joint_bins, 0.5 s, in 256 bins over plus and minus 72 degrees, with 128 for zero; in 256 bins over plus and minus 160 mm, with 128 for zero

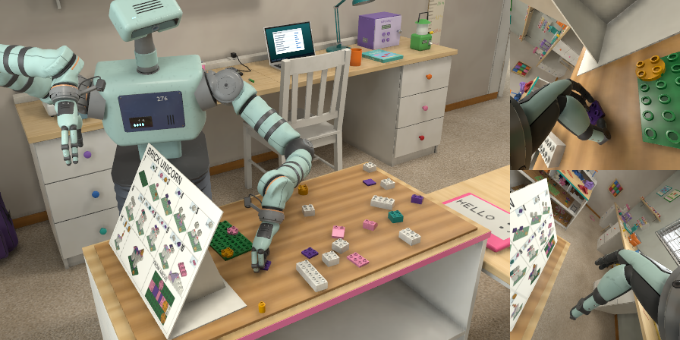R joints 135 74 -96 116 -118 86 -132, 515 -152 332, 3 0 -100, 100 0 3, 81, tips 13 -10 103, 18 89 104, 3 89 105. L joints 41 47 -23 92 72 -73 24, 597 251 7, 2 -1 -100, -90 44 -2, 23, tips 13 -15 91, 13 -64 91, 5 -36 62. Torso joints 173. Base. Camera 1622 111 797, -89 12 -45, 15 99 -4

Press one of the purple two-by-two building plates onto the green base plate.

128 128 128 128 128 128 128 255 128 128 128 128 128 128 128 128 128 128 128 128 128 128 128 128 43 129 124 128 129 135 128 128 128 128 128 128 128 128
